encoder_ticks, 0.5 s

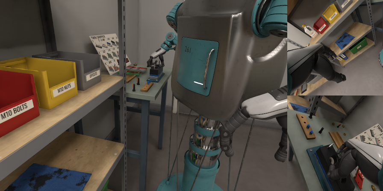R joints -42 -1 92 119 81 -87 -51, 5 -535 924, -1 -1 -100, 97 -25 -1, 28, tips 15 17 107, 16 76 107, 6 43 73. L joints 115 119 -113 136 92 -58 -22, 289 379 1003, 0 0 -100, -80 60 0, 70, tips 15 -4 124, 21 -89 125, 4 -89 125. Torso joints 342. Base. Camera 585 536 1210, -39 -84 -37, -91 41 3
1565,2036,3098,3405,2975,1058,1468,28,15,17,107,16,76,107,6,43,73,3355,3404,763,3599,3100,1393,1799,70,15,-4,124,21,-89,125,4,-89,125,342,0,0,2048

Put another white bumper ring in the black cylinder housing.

1551,2080,3121,3439,2994,1034,1545,26,16,19,107,17,75,107,6,43,75,3357,3404,769,3600,3103,1388,1801,70,15,-5,124,21,-89,125,4,-90,125,340,0,0,2048
